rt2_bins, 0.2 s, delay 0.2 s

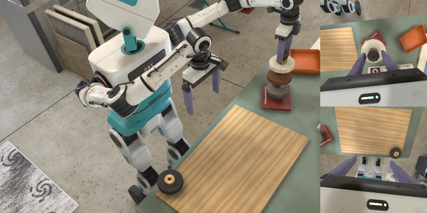R 440 5 357, 0 0 -100, 0 -100 0, 128. L 474 477 269, 0 0 -100, -14 99 0, 60. Camera 982 -548 1166, -57 39 -72, 68 72 -15

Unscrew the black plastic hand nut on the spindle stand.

0 128 128 128 128 128 128 0 128 128 128 128 128 128 192
